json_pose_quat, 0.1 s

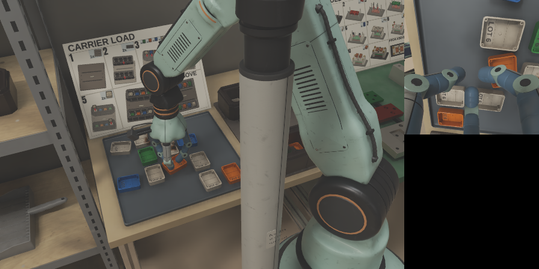R 345 224 87, -8 2 -100, 89 -44 -8, 19, tips 0 -17 147, 15 9 146, -15 9 146. Base. Camera -282 371 744, 70 -26 -67, -37 -93 -2
{"arm": {"position": [0.345, 0.224, 0.087], "rotation": [0.031, -0.848, -0.528, 0.027], "gripper": 0.019, "thumb": [0.000, -0.017, 0.147], "index": [0.015, 0.009, 0.146], "middle": [-0.015, 0.009, 0.146]}, "base": [0.000, 0.000, 0.000]}

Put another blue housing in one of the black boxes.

{"arm": {"position": [0.353, 0.284, 0.082], "rotation": [0.052, -0.787, -0.614, 0.039], "thumb": [0.000, -0.018, 0.148]}}
